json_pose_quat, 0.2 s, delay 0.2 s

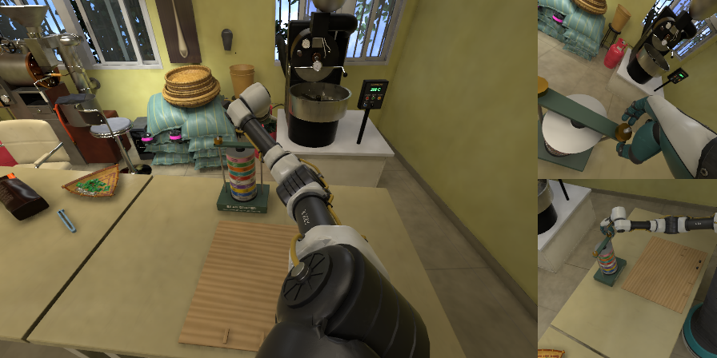R 418 -739 322, -1 0 -100, 30 -95 0, 39, tips 12 19 124, 24 73 126, 6 72 125, -9 40 62, -22 40 56. Base. Head -62 38. Camera 33 -83 748, 37 -69 -63, -88 -47 0
{"arm": {"position": [0.418, -0.739, 0.322], "rotation": [0.001, 0.989, 0.151, -0.005], "gripper": 0.039, "thumb": [0.012, 0.019, 0.124], "index": [0.024, 0.073, 0.126], "middle": [0.006, 0.072, 0.125], "ring": [-0.009, 0.040, 0.062], "little": [-0.022, 0.040, 0.056]}, "base": [0.000, 0.000, 0.000], "head": [-1.078, 0.671]}

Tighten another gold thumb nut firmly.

{"arm": {"position": [0.417, -0.738, 0.325], "rotation": [0.000, 0.933, 0.359, 0.000], "gripper": 0.038, "thumb": [0.015, 0.020, 0.124], "index": [0.024, 0.074, 0.126], "middle": [0.007, 0.073, 0.125], "ring": [-0.010, 0.041, 0.065], "little": [-0.021, 0.039, 0.059]}, "head": [-1.076, 0.670]}
